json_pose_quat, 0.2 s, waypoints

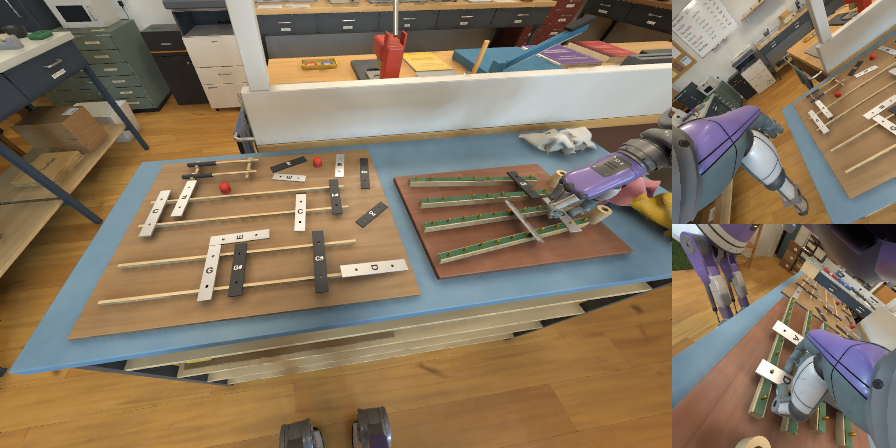R 416 -541 32, -3 1 -100, -1 100 1, 10, tips 18 29 107, 18 64 108, 7 45 63, -10 42 56. L 353 444 262, 0 0 -100, -100 0 0, 96, tips 15 12 123, 21 -106 124, 4 -106 125, -13 -107 122. Base. Head -8 52. Camera 172 -11 410, 61 -9 -79, -14 -99 0
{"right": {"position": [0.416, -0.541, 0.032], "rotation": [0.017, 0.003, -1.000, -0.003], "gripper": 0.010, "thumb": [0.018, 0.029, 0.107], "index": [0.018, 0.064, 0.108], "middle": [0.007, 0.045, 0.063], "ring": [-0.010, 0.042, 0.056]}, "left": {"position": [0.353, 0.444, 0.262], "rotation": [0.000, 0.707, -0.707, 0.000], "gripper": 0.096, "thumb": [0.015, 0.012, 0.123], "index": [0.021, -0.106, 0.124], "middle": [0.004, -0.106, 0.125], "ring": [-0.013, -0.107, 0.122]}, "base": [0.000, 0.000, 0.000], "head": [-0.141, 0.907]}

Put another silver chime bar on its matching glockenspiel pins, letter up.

{"right": {"position": [0.416, -0.541, 0.033], "gripper": 0.007, "thumb": [0.018, 0.030, 0.107], "index": [0.018, 0.063, 0.108]}}
